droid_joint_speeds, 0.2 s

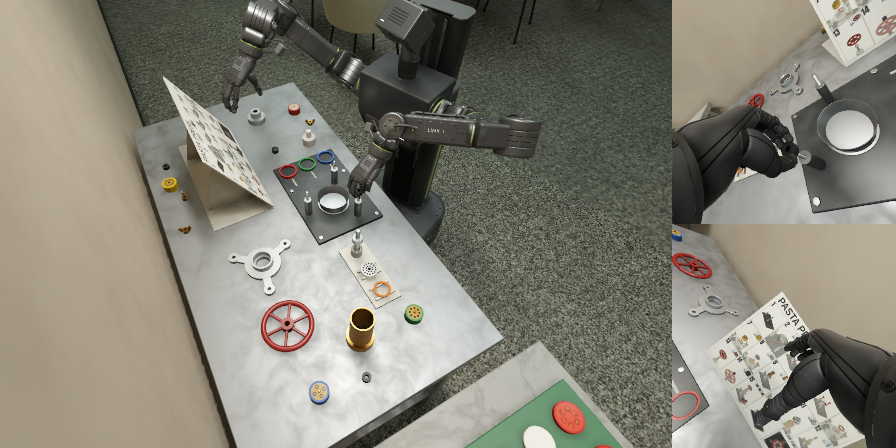R joints 148 43 -115 88 -75 81 -140, 523 -221 285, 0 0 -100, 100 0 0, 81, tips 13 -10 103, 18 89 104, 3 89 105, -11 90 102, -24 88 86. L joints 139 47 -116 124 88 -67 70, 460 134 122, 0 0 -100, -99 11 0, 15, tips 13 -27 104, 21 -55 105, 5 -54 104, -9 -36 47, -18 -35 43. Torso joints 433. Base. Camera 1050 546 916, -46 -39 -80, -65 76 0

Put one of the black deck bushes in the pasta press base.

[0.00, 0.00, 0.00, 0.00, 0.00, 0.00, 0.00, 0.00, 0.000, 0.000, 0.000, 0.000, 0.000, 0.000, 0.000, 0.000, 0.000, 0.000, 0.000, 0.000, 0.000, 0.000, 0.000, -0.02, 0.00, -0.01, 0.02, -0.03, 0.01, 0.03, 0.99, 0.000, 0.000, 0.000, 0.000, 0.000, 0.000, 0.000, 0.000, 0.000, 0.000, 0.000, 0.000, 0.000, 0.000, 0.000, 0.000, 0.000, 0.000, 0.00]
